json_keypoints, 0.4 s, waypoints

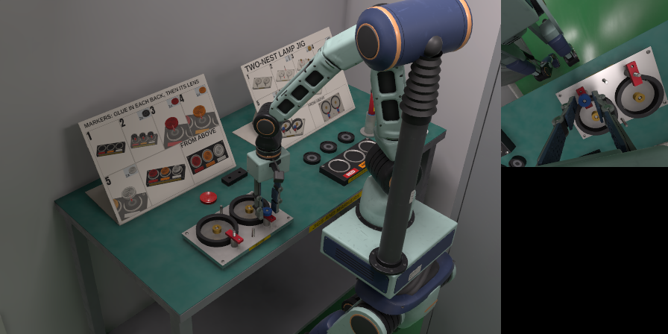R 283 171 959, 0 -1 -100, 20 98 -1, 37. Base. Camera -610 1094 2055, 58 -56 -60, -69 -72 1
{"arm": {"points": [282.6, 172.2, 1078.9, 277.1, 142.9, 959.2, 288.5, 199.2, 958.7]}, "base": [0.0, 0.0, 0.000]}

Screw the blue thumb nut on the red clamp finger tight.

{"arm": {"points": [282.4, 170.7, 1078.9, 303.0, 149.2, 959.1, 264.0, 191.4, 958.6]}, "base": [-0.1, 0.1, 0.000]}
